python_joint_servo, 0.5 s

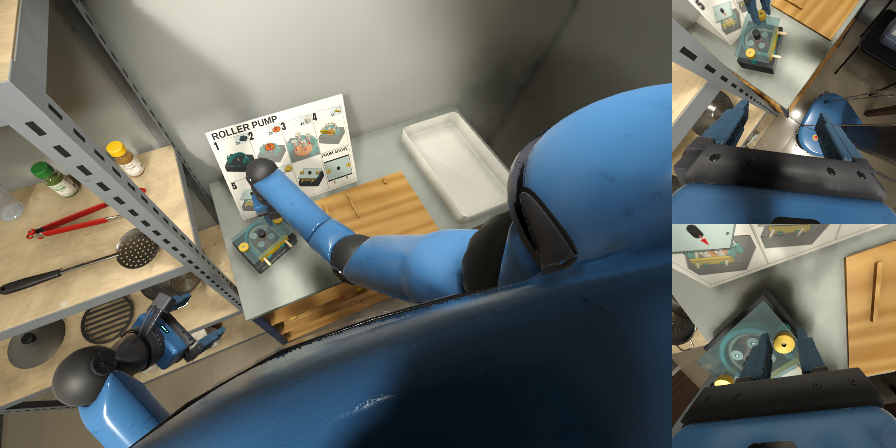R joints -14 25 65 0 -90 -154, 568 -92 95, 0 0 -100, -21 -98 0, 36. L joints 14 -23 141 34 -102 107, 335 155 255, 32 -48 -82, -92 -36 -15, 94. Torso joints 845. Camera 87 -31 912, 41 -22 -88, -48 -88 0
right.servo_j([-0.247, 0.432, 1.139, 0.003, -1.570, -2.686])
right.gripper.move(0.036)
left.servo_j([0.243, -0.402, 2.466, 0.585, -1.788, 1.860])
left.gripper.move(0.094)
torso.move(0.845)

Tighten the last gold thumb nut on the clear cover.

right.servo_j([-0.246, 0.431, 1.141, 0.002, -1.572, -2.881])
right.gripper.move(0.017)
left.servo_j([0.241, -0.402, 2.466, 0.584, -1.787, 1.862])
